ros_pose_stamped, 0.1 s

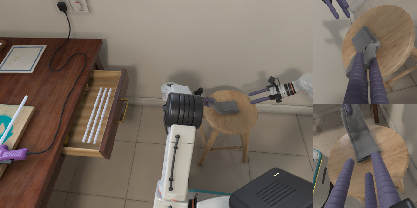R 669 -144 530, -5 85 -52, 85 31 43, 40. L 635 74 526, 15 -83 -53, -90 11 -42, 12. Camera -5 210 1460, 55 13 -83, 12 -99 -8
right_pose: {position: {x: 0.6691, y: -0.1442, z: 0.5299}, orientation: {x: -0.415, y: -0.768, z: -0.416, w: 0.256}}
right_gripper: {position: 0.0398}
left_pose: {position: {x: 0.6354, y: 0.0738, z: 0.5261}, orientation: {x: 0.503, y: -0.716, z: 0.439, w: 0.204}}
left_gripper: {position: 0.0121}

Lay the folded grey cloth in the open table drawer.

right_pose: {position: {x: 0.6655, y: -0.1616, z: 0.5283}, orientation: {x: -0.417, y: -0.755, z: -0.432, w: 0.262}}
left_pose: {position: {x: 0.6371, y: 0.0638, z: 0.5360}, orientation: {x: 0.514, y: -0.732, z: 0.405, w: 0.189}}
left_gripper: {position: 0.0093}
